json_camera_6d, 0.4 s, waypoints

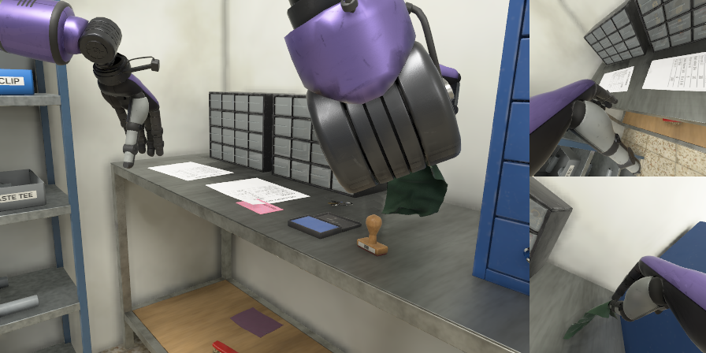R 368 -77 937, 30 91 28, 88 -37 28, 0, tips 26 70 216, 29 94 218, 12 79 110, -18 75 98, -39 74 89. L -351 -65 1175, -1 98 22, -11 22 -97, 168, tips 26 19 216, 37 -182 218, 7 -183 219, -22 -184 213, -49 -181 180. Camera 1207, 1 -98 -22
{"right": {"position": [0.368, -0.077, 0.937], "rotation": [-0.362, -0.166, 0.917, 0.884, -0.373, 0.282], "gripper": 0.000, "thumb": [0.026, 0.070, 0.216], "index": [0.029, 0.094, 0.218], "middle": [0.012, 0.079, 0.110], "ring": [-0.018, 0.075, 0.098], "little": [-0.039, 0.074, 0.089]}, "left": {"position": [-0.351, -0.065, 1.175], "rotation": [0.994, 0.037, -0.107, -0.113, 0.215, -0.970], "gripper": 0.168, "thumb": [0.026, 0.019, 0.216], "index": [0.037, -0.182, 0.218], "middle": [0.007, -0.183, 0.219], "ring": [-0.022, -0.184, 0.213], "little": [-0.049, -0.181, 0.180]}}

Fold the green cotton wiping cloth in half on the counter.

{"right": {"position": [0.375, -0.075, 0.936], "rotation": [-0.098, -0.185, 0.978, 0.946, -0.322, 0.034], "gripper": 0.000, "thumb": [0.028, 0.087, 0.210], "index": [0.032, 0.077, 0.211], "middle": [0.012, 0.079, 0.110], "ring": [-0.018, 0.075, 0.098], "little": [-0.038, 0.074, 0.089]}, "left": {"position": [-0.351, -0.065, 1.175], "rotation": [0.993, 0.038, -0.108, -0.113, 0.215, -0.970], "gripper": 0.168, "thumb": [0.026, 0.019, 0.216], "index": [0.037, -0.182, 0.218], "middle": [0.007, -0.183, 0.219], "ring": [-0.022, -0.184, 0.213], "little": [-0.049, -0.181, 0.180]}}
